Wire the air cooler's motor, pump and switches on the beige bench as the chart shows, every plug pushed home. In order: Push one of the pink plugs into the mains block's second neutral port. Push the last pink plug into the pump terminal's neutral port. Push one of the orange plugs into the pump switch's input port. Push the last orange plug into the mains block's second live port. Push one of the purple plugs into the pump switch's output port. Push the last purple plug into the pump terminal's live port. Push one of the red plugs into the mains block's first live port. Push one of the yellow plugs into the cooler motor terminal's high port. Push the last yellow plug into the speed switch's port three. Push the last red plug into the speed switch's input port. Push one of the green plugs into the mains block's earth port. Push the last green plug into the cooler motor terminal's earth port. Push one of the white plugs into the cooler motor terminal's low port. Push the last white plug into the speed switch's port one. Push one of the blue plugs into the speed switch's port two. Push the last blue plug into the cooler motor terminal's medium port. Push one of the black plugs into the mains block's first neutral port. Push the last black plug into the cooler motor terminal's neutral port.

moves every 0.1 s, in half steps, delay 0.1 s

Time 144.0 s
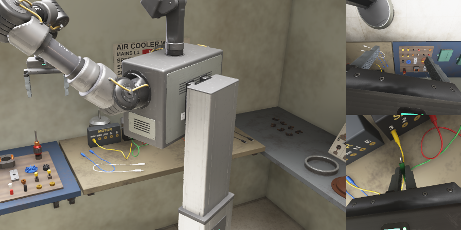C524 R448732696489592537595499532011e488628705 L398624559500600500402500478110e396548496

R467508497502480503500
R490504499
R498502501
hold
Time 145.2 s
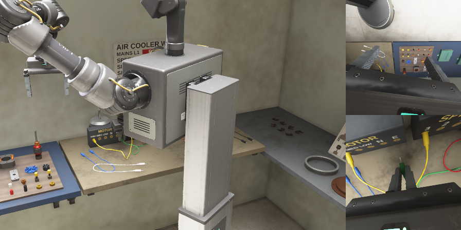C524 R440735699487596526590500545011e489629706 L398624559500600500403500478110e396548496

R486508526488500496500
R488504522493500497500
R489500517
R491498515
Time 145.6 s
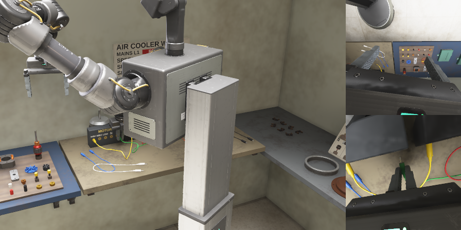C524 R437737704491598518590500545011e489629705 L398624559500600500403500478110e396548496

R494498516
R494500516
R493500519
R491498523
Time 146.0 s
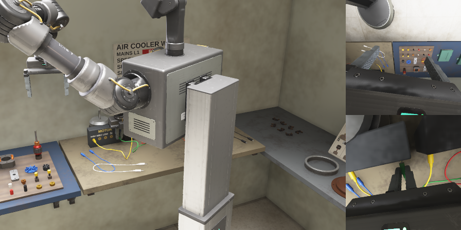C524 R436737707491598518589500545011e488630705 L398624559500600500403500478110e396548496

R491498523
R489498524
R490498525
R491498520
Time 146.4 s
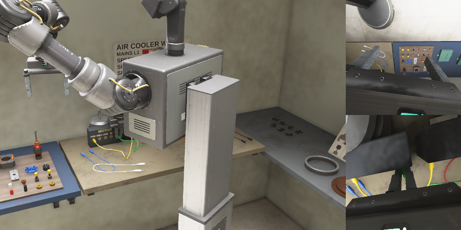C524 R435737709492598517589500545011e487630704 L398624558500600500403500478110e396548496

R494498513
R501500502
R502500496
R504498495
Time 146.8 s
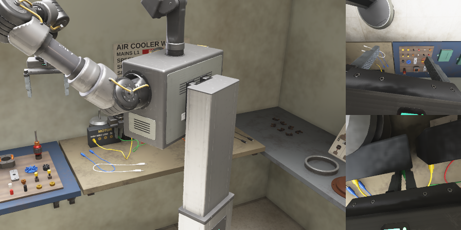C524 R434737709491598518589500545011e488630705 L398624559500600500403500478110e396548496

hold
hold
R502498496500500500514
R502498496500500500510
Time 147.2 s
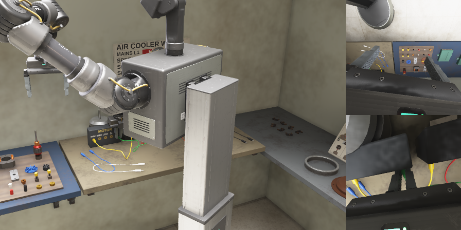C524 R434737709490598518589500545011e488630705 L397624559500600500403500478110e396548496

hold
hold
R502498499
R502490499
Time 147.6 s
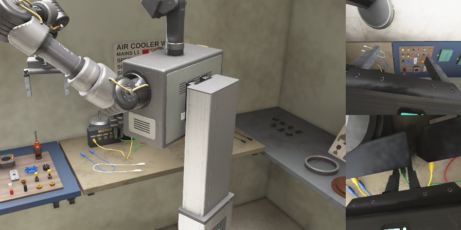C524 R435737709490598518589500545021e488630705 L398624559500600500402500478110e396548496

R502478496
R508466487
R515462476500502500505
R523472459499510498500
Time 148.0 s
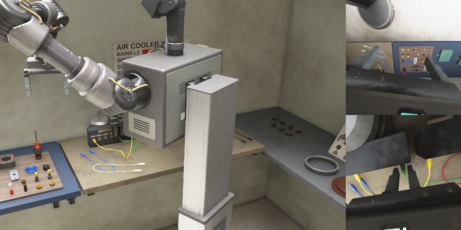C524 R436732707490598519590500545021e490626707 L398624559500600500402500478110e396548496

R528488448499522498500
R535500439496542498500
R539504432494562499500e489514490
R541504428494578499500
